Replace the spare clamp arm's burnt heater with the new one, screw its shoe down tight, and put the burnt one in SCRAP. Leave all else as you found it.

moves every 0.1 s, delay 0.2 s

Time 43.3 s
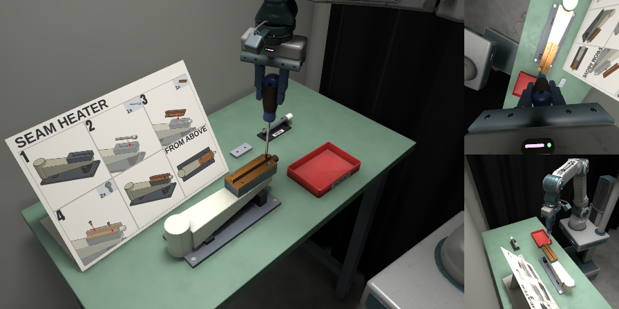C541 R516612419500600500412500547031e601560394

R492498497500553500500
R491499496500553500500
R492499496499552500500
R492498497499552500500
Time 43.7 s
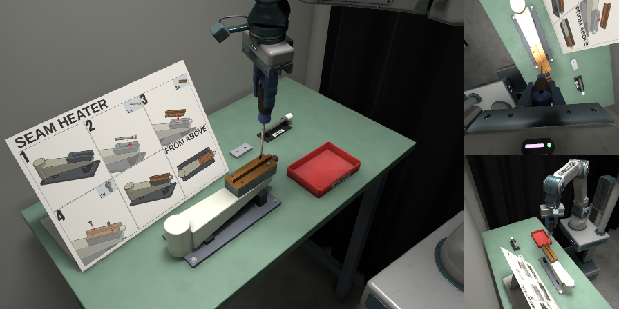C541 R513612418500600500470500595031e597561393

R492499497500551500500
R492500497501552500500
R492500497500553500500
R492500497500554501500
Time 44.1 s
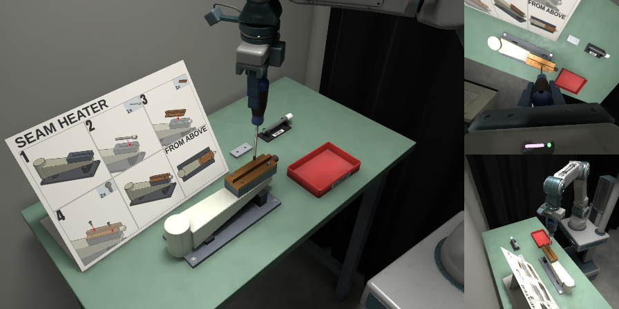C541 R510611416500600499544500590031e593563392

R491500497500554501500
R492501496500554500500
R492502497500554500500
R492501498500554500500
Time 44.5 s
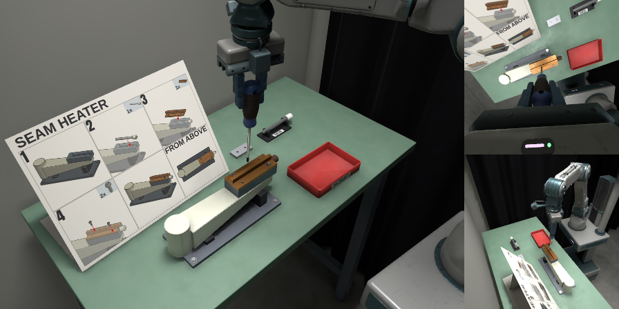C541 R506611415499600500595501533031e590564391

R493500498500554500500
R493501498500553500500
R493501498500552500500
R494503498500550501500
